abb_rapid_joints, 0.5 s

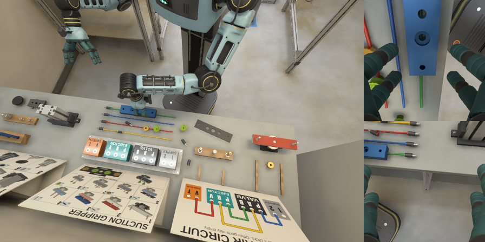R joints -12 35 22 131 59 -83 74, 447 -302 216, 58 34 -74, 50 -87 0, 112, tips 19 -66 131, 19 66 131, -19 66 131, -19 -66 131. L joints 37 4 -51 81 32 -104 75, 451 10 63, -2 1 -100, -91 -40 1, 55, tips 19 36 131, 19 -36 131, -19 -36 131, -19 36 131. Torso joints 761. Base. Camera 616 373 803, -26 -22 -94, -55 84 -4
T_ROB_R: MoveAbsJ [-11.8,35.4,22.1,131.3,59.0,-82.6,73.6], vmax, fine, tool0;
T_ROB_R: g_MoveTo 111.7;
T_ROB_R: Set_thumb [18.6,-66.0,131.1];
T_ROB_R: Set_index [18.6,65.9,131.1];
T_ROB_R: Set_middle [-18.6,65.9,131.1];
T_ROB_R: Set_ring [-18.6,-65.9,131.1];
T_ROB_L: MoveAbsJ [37.3,3.9,-50.9,81.5,31.6,-103.8,74.6], vmax, fine, tool0;
T_ROB_L: g_MoveTo 55.4;
T_ROB_L: Set_thumb [18.6,35.7,130.8];
T_ROB_L: Set_index [18.6,-35.9,130.9];
T_ROB_L: Set_middle [-18.6,-36.1,131.2];
T_ROB_L: Set_ring [-18.6,36.4,131.2];
Set_torso [761.2];
Set_base [0.0,0.0,0.0];

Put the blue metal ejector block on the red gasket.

T_ROB_R: MoveAbsJ [-11.8,35.4,22.1,131.4,59.0,-82.6,73.6], vmax, fine, tool0;
T_ROB_R: Set_thumb [18.6,-65.8,131.2];
T_ROB_R: Set_index [18.6,65.7,131.2];
T_ROB_R: Set_middle [-18.6,65.7,131.2];
T_ROB_R: Set_ring [-18.6,-65.7,131.2];
T_ROB_L: MoveAbsJ [41.3,-4.6,-52.5,69.3,29.4,-99.4,74.7], vmax, fine, tool0;
T_ROB_L: g_MoveTo 56.1;
T_ROB_L: Set_thumb [18.5,35.9,130.8];
T_ROB_L: Set_index [18.6,-36.5,130.9];
T_ROB_L: Set_middle [-18.6,-36.5,131.2];
T_ROB_L: Set_ring [-18.6,36.8,131.2];
